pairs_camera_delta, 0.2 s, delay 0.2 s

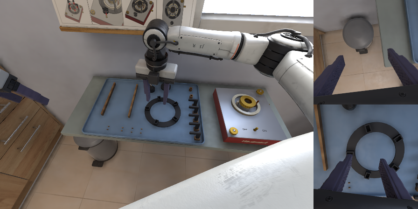R -1 -22 566, 0 62 79, 97 19 -15, 58. L -447 -16 491, 3 35 94, 99 8 -6, 93. Base. Head -20 52. Camera 520, 0 -62 -79

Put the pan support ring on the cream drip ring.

R: position x=-39 y=+17 z=+28 rotation rx=+0.2 ry=-5.1 rz=-6.4 grip=-12 | L: rotation rx=+0.0 ry=+0.1 rz=+0.0 | base forward=+0 left=+0 turn_left=+0.0 | head pan=+0.0 tilt=-0.1
